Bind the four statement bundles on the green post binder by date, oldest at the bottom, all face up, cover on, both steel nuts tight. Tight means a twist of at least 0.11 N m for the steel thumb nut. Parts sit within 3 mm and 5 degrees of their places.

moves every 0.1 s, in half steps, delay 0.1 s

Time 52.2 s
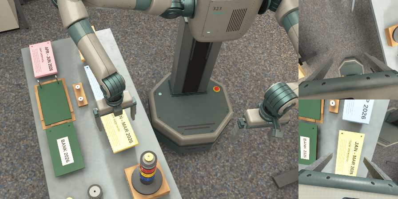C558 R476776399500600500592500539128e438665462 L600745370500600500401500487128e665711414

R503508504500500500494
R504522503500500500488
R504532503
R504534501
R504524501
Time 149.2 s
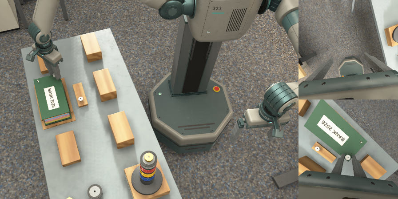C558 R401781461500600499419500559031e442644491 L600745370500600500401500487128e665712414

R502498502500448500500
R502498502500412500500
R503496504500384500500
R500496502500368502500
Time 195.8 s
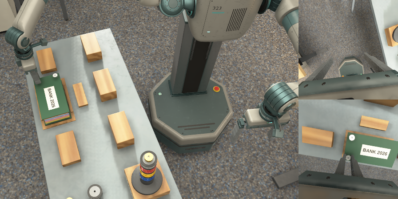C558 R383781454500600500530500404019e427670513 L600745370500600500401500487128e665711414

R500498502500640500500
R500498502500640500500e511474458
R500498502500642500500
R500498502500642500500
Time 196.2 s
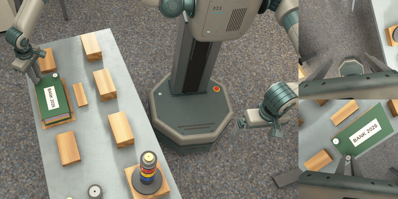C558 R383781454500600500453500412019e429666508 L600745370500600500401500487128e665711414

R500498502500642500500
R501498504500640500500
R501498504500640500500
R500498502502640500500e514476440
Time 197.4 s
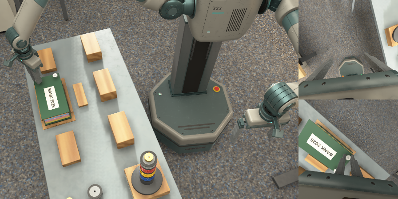C558 R383781454500600500420500560018e434656490 L600745370500600500401500487128e665711414

hold
hold
R500498502500500500515
R500498502500500500512
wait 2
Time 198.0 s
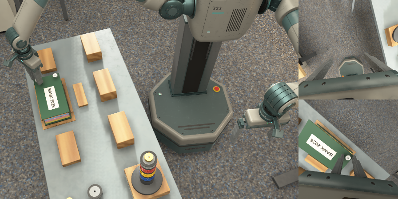C558 R383781454500600500420500560030e434656490 L600745370500600500401500487128e665711414

R503496504500492502500
R502496502500476502500
R502496502500448500500
R502496502500412500500
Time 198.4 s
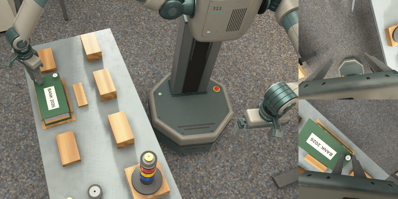C558 R383781454500600500418500557030e434656490 L600745370500600500401500487128e665711414

R503496504500384500500
R502496502498368500500e484526545
R502498502500362500500
R502498502500360500500
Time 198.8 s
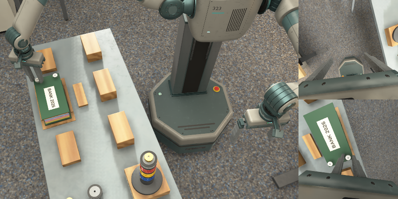C558 R383781454500600500400500504030e432658497 L600745370500600500401500487128e665712414

R502498502500360500500
R500498502500360500500
R500498502500360500500
R501498504500360500500
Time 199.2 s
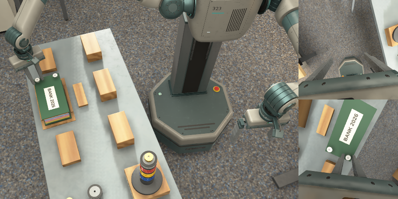C558 R383781453500600500427500431030e430663505 L600745370500600500401500487128e665712414

R502498502500360500500
R502498502500360502500e489530524
R502498502500360502500
R500498502500358500500
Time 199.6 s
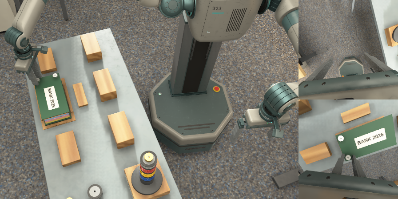C558 R383781453500600500498500400030e428669511 L600745370500600500401500487128e665712414

R502498502500358500500
R500498502500358500500
R502498502500360500500
R502498502500360500500
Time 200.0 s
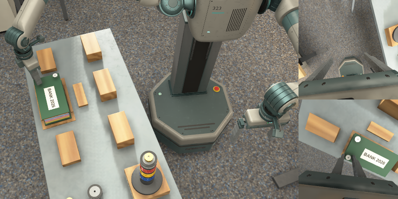C558 R383781454500600500570500429030e427673515 L600745370500600500401500487128e665711414

R502496502500360500500
R500498502500360502500
R500498502500360502500
R502496502500358500500
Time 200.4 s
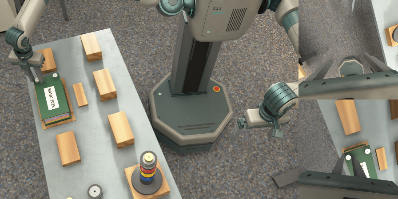C558 R383781454500600500600500500030e426678518 L600745370500600500401500487128e665711414

R502496502500358500500
R503496504500360500500
R501498504498360500500
R502498502498360500500
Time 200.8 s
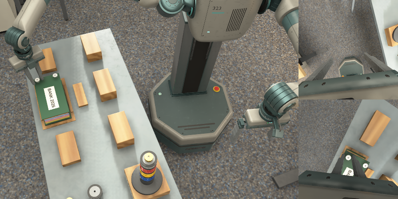C558 R383781454500600500570500572030e425681520 L600745370500600500401500487128e665711414

R502498502500358500500
R502498502500358502500
R502498502500358500500
R500496502500360500500
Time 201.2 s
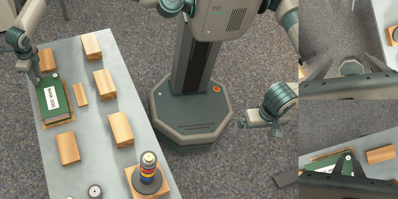C558 R383781454500600500498500600030e425684522 L600745370500600500401500487128e665711414

R500496502500384500500
R500496502498426500500
hold
hold
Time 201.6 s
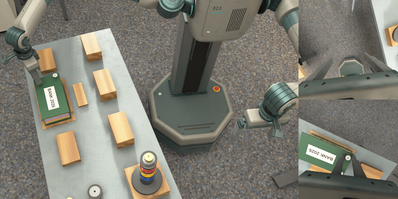C558 R383781454500600500436500577030e425686523 L600745370500600500401500487128e665711414

R503498504500496500469
hold
hold
hold
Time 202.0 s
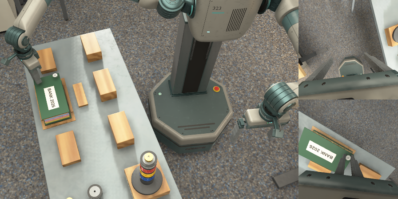C558 R383781454500600500432500573019e425686524 L600745370500600500401500487128e665711414

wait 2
R502498502500516500500
R502500502500536500500
R502500502500572500500
R502498502500604500500
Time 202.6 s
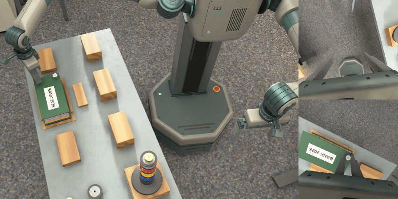C558 R383781454500600500441500581019e425686523 L600745370500600500401500487128e665711414

R502498502500626500500
R502498502500636500500
R502498502500638500500
R502498502500640500500
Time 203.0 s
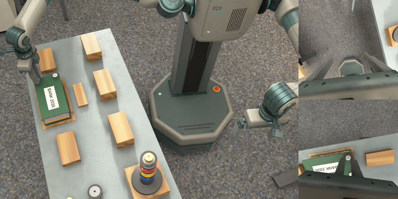C558 R383781454500600500506500600019e425684522 L600745370500600500401500487128e665711414

R502498502500640500500
R502498502500642500500
R502498500500642498500
R500498500500642498500
